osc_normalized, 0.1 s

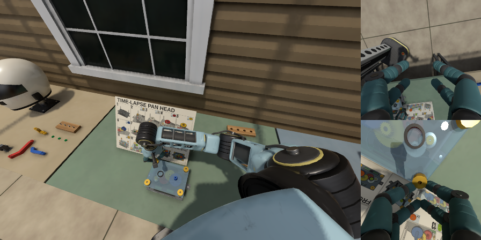R 439 -76 85, 12 -3 -99, 20 98 0, 13, tips 16 -15 130, 19 15 130, -19 5 127, -19 -6 127. L 238 472 371, 0 0 -100, 82 57 0, 40, tips 19 28 131, 19 -28 131, -19 -28 131, -19 27 131. Base. Head -30 48. Camera 126 -38 676, 58 -34 -75, -50 -87 0

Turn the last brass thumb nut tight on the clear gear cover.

[0.000, 0.000, 0.000, 0.000, 0.000, 0.000, 1.00, -0.007, -0.037, 0.019, 0.000, 0.051, 0.031, 0.000, 0.032, 0.019, 0.000, -0.032, 0.020, 0.000, 0.000, 0.000, 0.000, 0.000, 0.000, 0.28, 0.000, 0.000, 0.000, 0.000, 0.000, 0.000, 0.000, 0.000, 0.000, 0.000, 0.000, 0.000, 0.000, 0.000, 0.000, 0.000, 0.000]
